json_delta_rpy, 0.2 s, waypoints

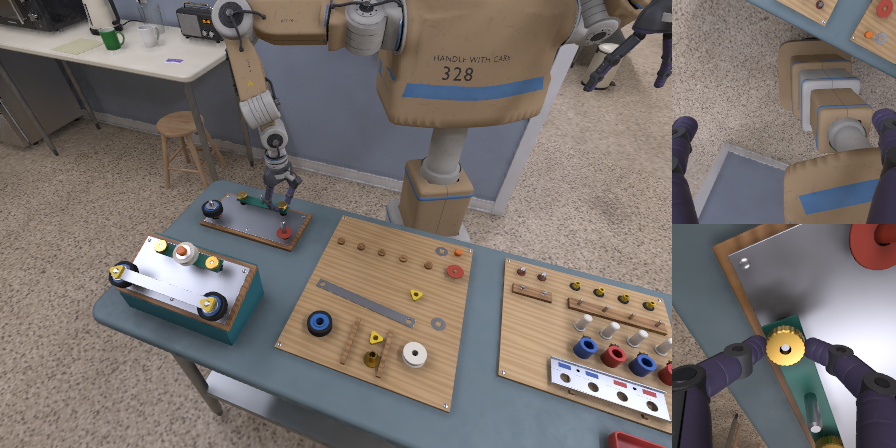R 108 -515 934, 0 -1 -100, 64 -77 0, 24, tips 0 -20 146, 0 21 146. L 282 200 1341, 0 0 -100, 0 -100 0, 126, tips 0 75 146, 0 -74 147. Base. Camera 915 -449 1653, -70 8 -71, 11 99 0

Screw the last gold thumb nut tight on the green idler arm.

{"right": {"position": {"x": 1.5, "y": 1.7, "z": -0.2}, "rotation": {"roll": 0.6, "pitch": -0.3, "yaw": -1.9}, "grip": 0.07, "thumb": {"thumb_x": 0.0, "thumb_y": 8.0, "thumb_z": -2.6}, "index": {"index_x": 0.0, "index_y": -12.0, "index_z": -3.8}}, "left": {"position": {"x": -0.2, "y": 0.0, "z": 0.0}}, "base": {"forward": -0.1, "left": 0.1, "turn_left": 0.0}}
